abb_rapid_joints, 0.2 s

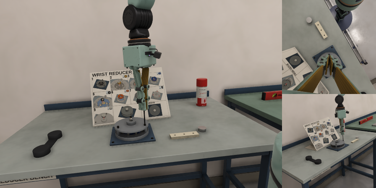R joints 54 27 128 0 25 -14, 367 -460 147, 0 0 -100, 63 77 0, 4. Torso joints 153. Base. Camera 428 221 367, -8 -97 -25, -99 9 -6
MoveAbsJ [53.7,26.6,128.3,-0.1,25.3,-14.2], vmax, fine, tool0;
g_MoveTo 3.6;
Set_torso [153.3];
Set_base [0.0,0.0,0.0];

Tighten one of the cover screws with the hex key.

MoveAbsJ [53.8,26.9,128.4,0.0,24.9,-2.8], vmax, fine, tool0;
g_MoveTo 0.0;
Set_base [-0.1,0.0,0.0];
